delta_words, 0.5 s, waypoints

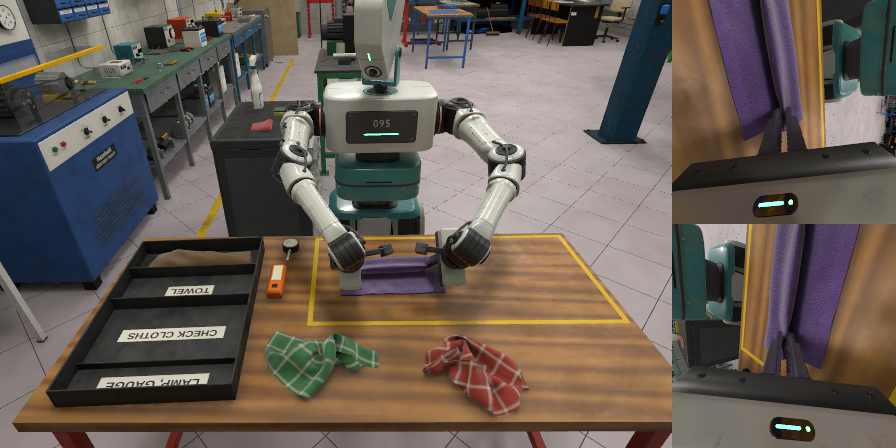R 28 682 855, 7 73 68, 2 68 -73, 8. L 235 680 860, -11 72 68, -2 -69 73, 9. Base. Camera 1535, -1 53 85, 100 2 0

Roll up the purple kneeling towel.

R up 5 near 3 open 12 L left 1 up 6 near 4 tipaway 0 open 13 B500500500
